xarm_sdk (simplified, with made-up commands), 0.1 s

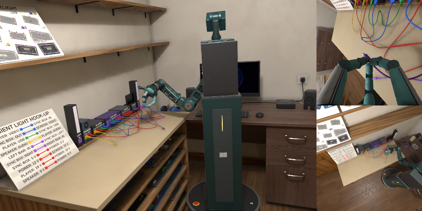R -8 503 981, -64 33 -69, 62 -31 -72, 3, tips 0 -13 152, 8 5 149, -7 4 148. Base. Camera -1755 159 1426, 96 14 -25, 12 -99 -9
arm.set_servo_cartesian([-8.2, 502.7, 981.0, -133.9, -0.3, 63.0])
arm.set_gripper_position(18)
arm.move_thumb(0.0, -12.7, 151.8)
arm.move_index(7.8, 4.5, 148.7)
arm.move_middle(-6.8, 3.9, 147.9)
base.move(0.0, 0.0, 0.0)

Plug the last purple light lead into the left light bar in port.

arm.set_servo_cartesian([-29.1, 501.5, 980.7, -133.6, -0.4, 65.5])
arm.set_gripper_position(9)
arm.move_thumb(0.0, -12.4, 151.6)
arm.move_index(-4.0, -2.4, 141.0)
arm.move_middle(8.1, -5.0, 136.0)
base.move(0.0, 0.0, -2.1)
